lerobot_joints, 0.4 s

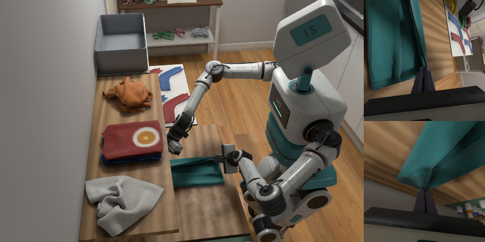R joints 89 16 -112 72 -116 35 -133, 678 -5 830, 58 32 -75, -48 88 0, 3. L joints 79 36 -113 123 -147 33 -59, 377 -46 801, 26 -67 -70, 0 -72 69, 3. Torso joints 320. Base. Camera 679 1021 2006, -10 -75 -66, -99 13 0
{"right_j1.pos": 88.7, "right_j2.pos": 15.7, "right_j3.pos": -111.5, "right_j4.pos": 72.1, "right_j5.pos": -115.7, "right_j6.pos": 34.6, "right_j7.pos": -132.6, "right_grip.pos": 2, "left_j1.pos": 78.8, "left_j2.pos": 35.9, "left_j3.pos": -112.7, "left_j4.pos": 122.8, "left_j5.pos": -147.5, "left_j6.pos": 32.6, "left_j7.pos": -59.0, "left_grip.pos": 2, "t1.pos": 320.2, "forward.pos": 0.0, "left.pos": 0.0, "turn_left.pos": 0.0}

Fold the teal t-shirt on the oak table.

{"right_j1.pos": 85.7, "right_j2.pos": 14.1, "right_j3.pos": -112.2, "right_j4.pos": 68.5, "right_j5.pos": -114.9, "right_j6.pos": 31.0, "right_j7.pos": -136.5, "right_grip.pos": 1, "left_j1.pos": 71.3, "left_j2.pos": 40.4, "left_j3.pos": -110.1, "left_j4.pos": 120.9, "left_j5.pos": -153.9, "left_j6.pos": 25.4, "left_j7.pos": -60.1, "left_grip.pos": 0, "t1.pos": 319.2, "forward.pos": 0.0, "left.pos": 0.0, "turn_left.pos": 0.0}
